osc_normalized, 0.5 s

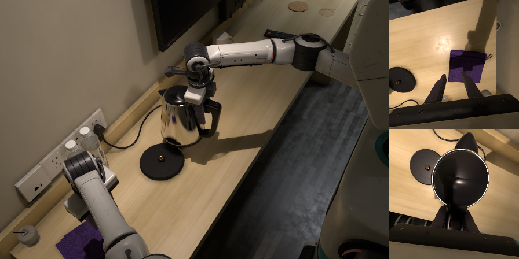R 593 -179 907, 3 -13 -99, 21 -97 14, 36. L 649 253 878, 13 -4 -99, 5 100 -3, 49. Camera 151 481 1739, 39 -53 -75, -84 -54 -5

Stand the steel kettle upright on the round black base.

[0.059, 0.627, -0.034, 0.020, -0.023, -0.501, 0.60, 0.000, 0.000, 0.000, 0.000, 0.000, 0.000, 0.23]
